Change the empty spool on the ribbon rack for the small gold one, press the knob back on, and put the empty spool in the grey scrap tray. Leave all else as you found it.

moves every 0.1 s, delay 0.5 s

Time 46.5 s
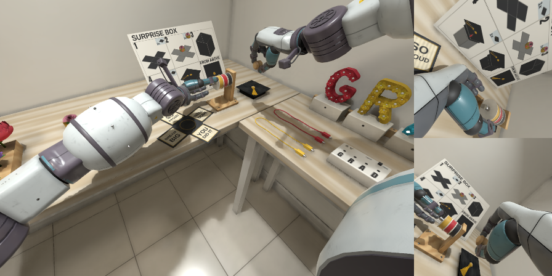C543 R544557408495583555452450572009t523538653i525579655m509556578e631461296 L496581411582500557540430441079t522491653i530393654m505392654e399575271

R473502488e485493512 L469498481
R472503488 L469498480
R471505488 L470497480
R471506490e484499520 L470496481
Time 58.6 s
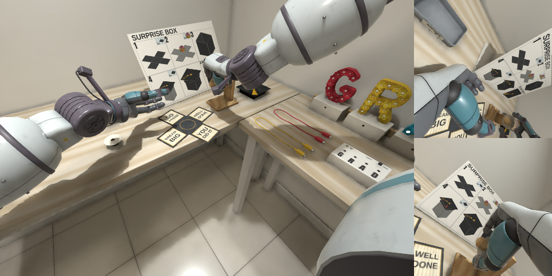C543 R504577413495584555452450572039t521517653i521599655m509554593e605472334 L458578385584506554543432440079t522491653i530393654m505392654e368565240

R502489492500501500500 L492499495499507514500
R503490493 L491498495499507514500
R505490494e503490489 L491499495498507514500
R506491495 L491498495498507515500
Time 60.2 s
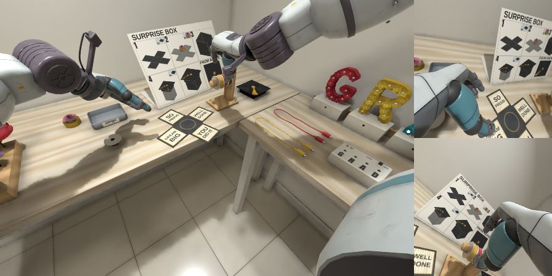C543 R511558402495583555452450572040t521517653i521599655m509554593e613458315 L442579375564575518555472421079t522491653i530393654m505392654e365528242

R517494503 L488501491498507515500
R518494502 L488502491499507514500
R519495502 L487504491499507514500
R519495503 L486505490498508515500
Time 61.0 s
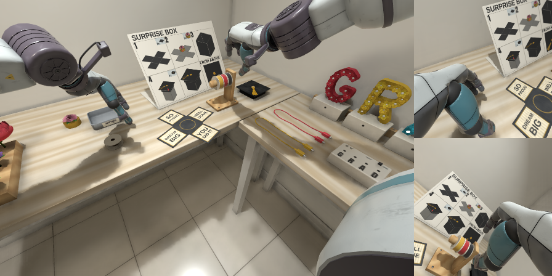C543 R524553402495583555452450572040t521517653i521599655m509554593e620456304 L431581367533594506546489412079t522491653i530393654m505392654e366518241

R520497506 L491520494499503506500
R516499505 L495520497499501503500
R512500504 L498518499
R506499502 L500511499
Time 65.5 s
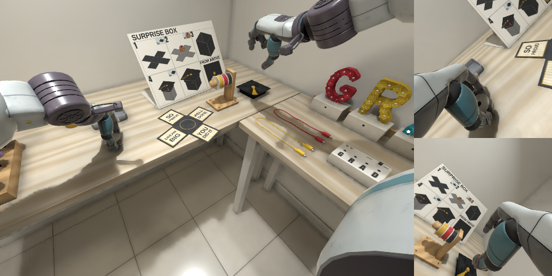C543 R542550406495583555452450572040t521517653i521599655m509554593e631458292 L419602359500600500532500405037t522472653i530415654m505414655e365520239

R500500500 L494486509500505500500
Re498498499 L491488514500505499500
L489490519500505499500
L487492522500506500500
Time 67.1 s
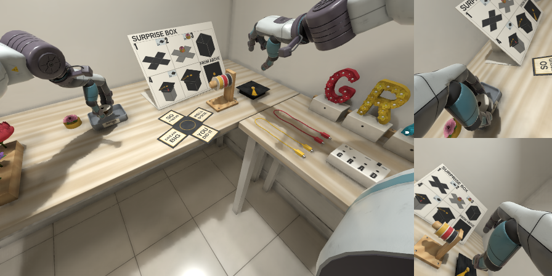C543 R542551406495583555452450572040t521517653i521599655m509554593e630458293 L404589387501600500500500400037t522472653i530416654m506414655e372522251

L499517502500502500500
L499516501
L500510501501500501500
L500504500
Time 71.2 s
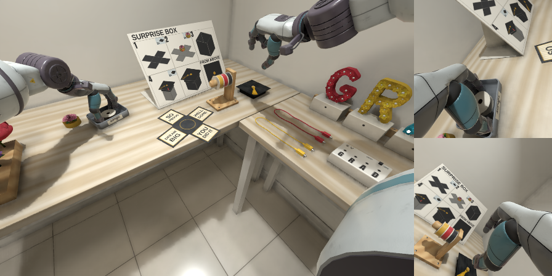C543 R542549406495583555452450572040t521517653i521599655m509554593e630457292 L400601393500600500489500401069t522488653i530401654m506396654e375532256

Lt500492500i499506500m500501500
L501499501t500487499i499509500m500503500
L500500500t499501500i500499500m500502500
hold
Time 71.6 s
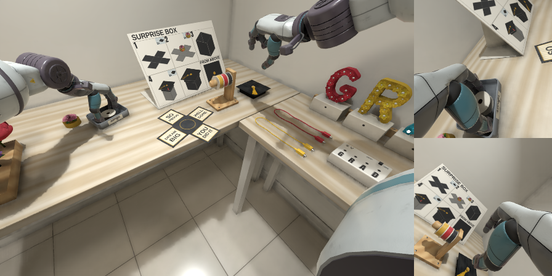C543 R542549406495583555452450572040t521517653i521599655m509554593e630457292 L400601393500600500489500401062t522483653i530402654m506400655e375532256

hold
Lt500504500i500497500
Li500499500
hold
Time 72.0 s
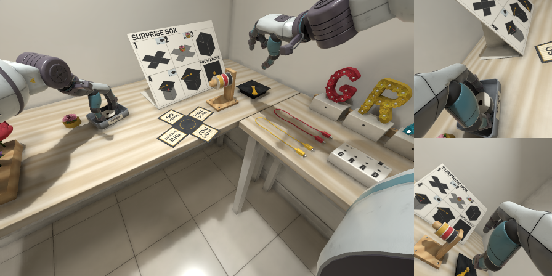C543 R542549406495583555452450572040t521517653i521599655m509554593e630457292 L400601393500600500489500401049t522474653i529408655m506402654e375532256

hold
L500499501
L500497502
L501497503
L501497502
L501496501
L501494500
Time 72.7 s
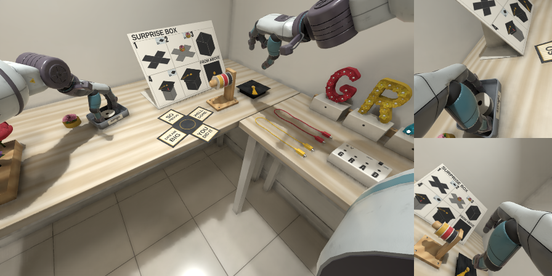C543 R542549406495583555452450572040t521517653i521599655m509554593e630457292 L400601393500600500489500401060t521482653i530402655m506402654e375532256

L501493499
L500492499
L500490500
L500489500
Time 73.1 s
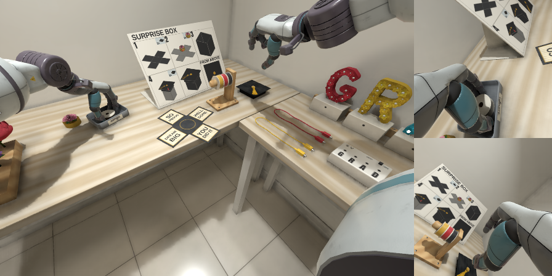C543 R542550406495583555452450572040t521517653i521599655m509554593e630457292 L400600394500600500489500401060t521482653i530402655m506402654e375531257

L500487500
L499486500
L499486500
L500489500
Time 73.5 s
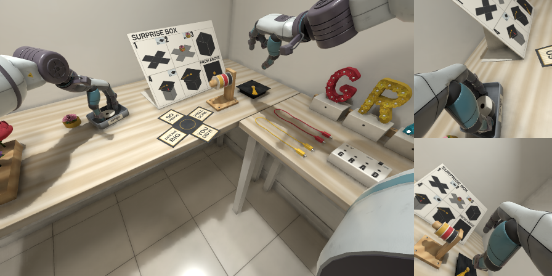C543 R542549406495583555452450572040t521517653i521599655m509554593e630457292 L400597394500600500489500401060t521482653i530402655m506402654e375530257

hold
hold
hold
L500499500
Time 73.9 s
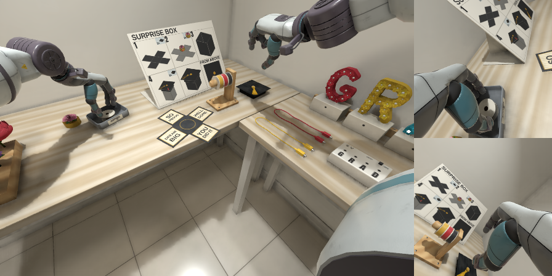C543 R542549406495583555452450572040t521517653i521599655m509554593e630457292 L400591394500600500489500401060t521482653i530402655m506402654e375527256

L500494499500499500500t500503500i500496500m500496500
L501487498500497500500t500507500i500493500m500492500
L502479496500496500500t500510500i500490500m500490500
L503473494500495500500t500512500i500489500m500489500
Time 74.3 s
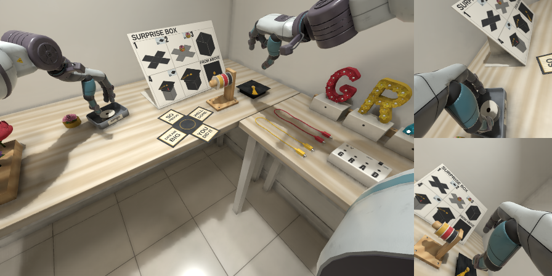C543 R542550406495583555452450572040t521517653i521599655m509554593e630457292 L400589394500600500489500401060t521482653i530402655m506402654e375526256

L503468491500493500500t500512500i500489500m500489500e498474492
L504467488500492500500t500512500i500489500m500489500
L505467486500492500500t501511500i500489500m500489500
L507469484499492500500t501510500i500489500m500489500
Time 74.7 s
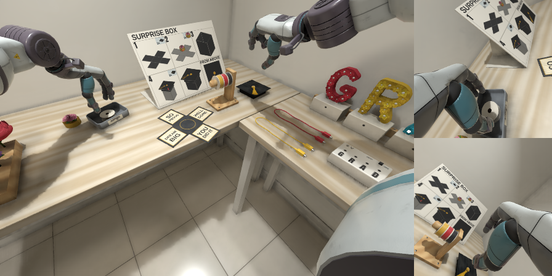C543 R542549406495583555452450572040t521517653i521599655m509554593e630457292 L401584393500600500492500400072t521488653i530396655m506395654e375523255

L507470481499491500500t501511499i500489499m500488500
L509471479499490500500
L511473476500490500500e498472483
L511474474500491500500
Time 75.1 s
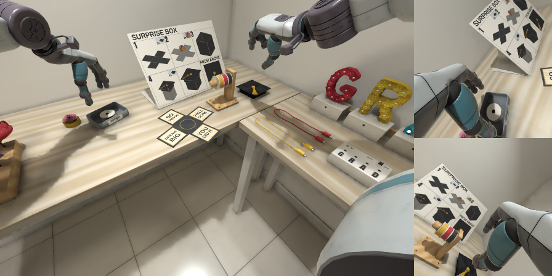C543 R542549406495583555452450572040t521517653i521599655m509554593e630457292 L402571389500600501503501400101t521503653i530381655m506382655e373512251

L511477472499491500500
L510481473499491500500
L508486478499493499500
L506490484499496499500
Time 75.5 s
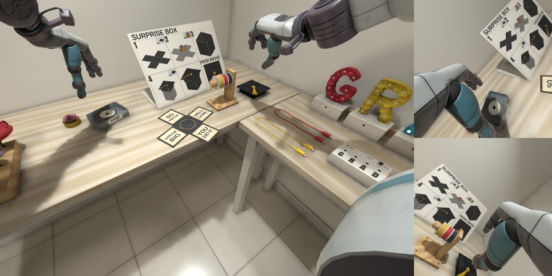C543 R542549406495583555452450572040t521517653i521599655m509554593e630457292 L406559380500600501518501402119t522513652i530370654m506370655e372501244

L503494491499498500500
hold
hold
hold
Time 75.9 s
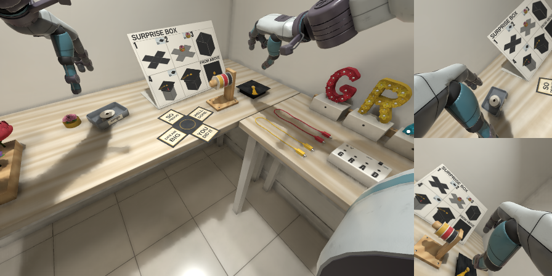C543 R542549406495583555452450572040t521517653i521599655m509554593e630457292 L410551370500600501529501404119t522514652i530370654m506370655e371495238

Rt500497500i500503500
Rt500493500i500506500
Rt500490500i500509500
Rt500489500i500511500
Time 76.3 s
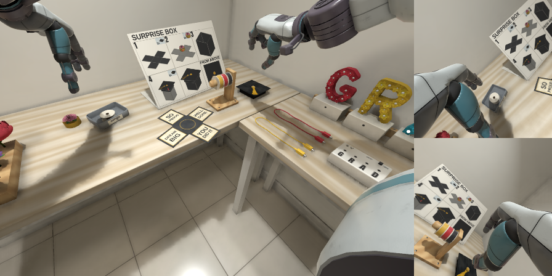C543 R542549406495583555452450572040t521517653i521599655m509554593e630457292 L411549366500600500532500405119t522514652i530370654m506370655e371492235

Rt500489500i500511500
Rt500489500i500511500
Rt500488500i500511500
Rt500489499i500508499
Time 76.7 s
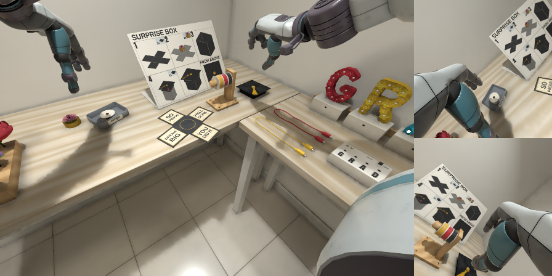C543 R542549406495583555452450572048t521511653i521605655m509554593e630457292 L411549366500600500531500405119t522514652i530370654m506370655e371492235

Rt501489498i501509498
Ri501506498
Rt500496499
hold
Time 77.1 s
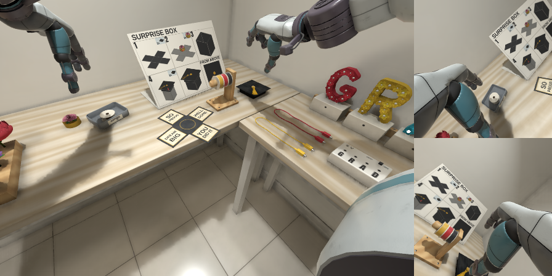C543 R542549406495583555452450572070t521497654i521620655m509554593e630457292 L411549366500600500531500405119t522514652i530370654m506370655e371492235

hold
hold
hold
hold
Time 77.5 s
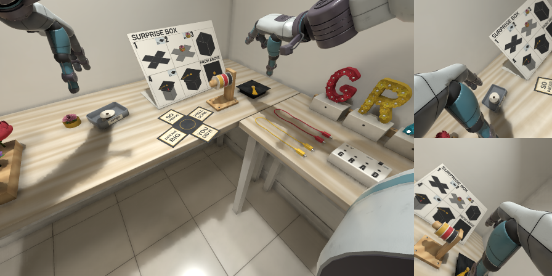C543 R542549406495583555452450572083t522487652i522626654m509554593e630457292 L411549366500600500531500405119t522514652i530370654m506370655e371492235

hold
hold
hold
hold
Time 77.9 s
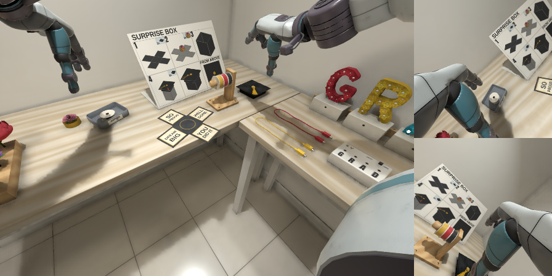C543 R542549406495583555452450572083t522486652i522626654m509554593e630457292 L411549366500600500531500405119t522514652i530370654m506370655e371492235

hold
hold
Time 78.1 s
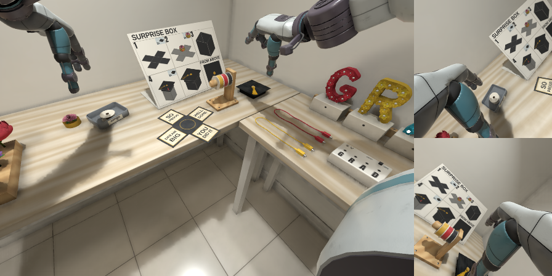C543 R542549406495583555452450572083t522486652i522626654m509554593e630457292 L411549366500600500531500405119t522514652i530370654m506370655e371492235

hold
hold
hold
hold
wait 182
done
